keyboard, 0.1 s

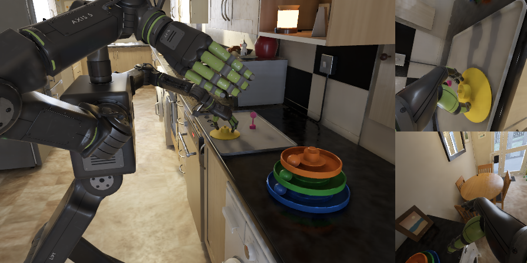R 61 96 528, 76 61 22, 28 -1 -96, 96, tips 15 -12 123, 21 106 124, 4 106 125, -13 107 122, -28 104 102. L 123 493 1270, 17 90 41, -94 3 33, 58, tips 15 -11 124, 24 -83 125, 7 -83 125, -10 -40 66, -22 -39 59. Base. Camera 528, 0 37 93, 100 1 0

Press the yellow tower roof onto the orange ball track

-
